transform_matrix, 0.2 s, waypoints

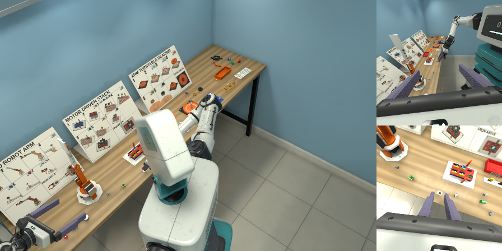R 374 -353 74, 49 -9 -87, -19 -98 0, 32. L 464 97 359, -20 -89 -41, -98 20 4, 128. Base. Camera -179 499 1403, 23 -65 -72, -96 -29 -4
right matrix: 0.851 -0.185 0.492 0.374 -0.162 -0.983 -0.090 -0.353 0.500 -0.003 -0.866 0.074; gripper: 0.032
left matrix: -0.041 -0.979 -0.199 0.464 -0.406 0.198 -0.892 0.097 0.913 0.044 -0.405 0.359; gripper: 0.128
base: 0.000 0.000 0.000

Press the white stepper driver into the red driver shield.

right matrix: 0.781 -0.429 0.453 0.399 -0.372 -0.903 -0.215 -0.359 0.502 -0.001 -0.865 0.029
left matrix: -0.041 -0.979 -0.199 0.464 -0.406 0.198 -0.892 0.097 0.913 0.045 -0.405 0.359
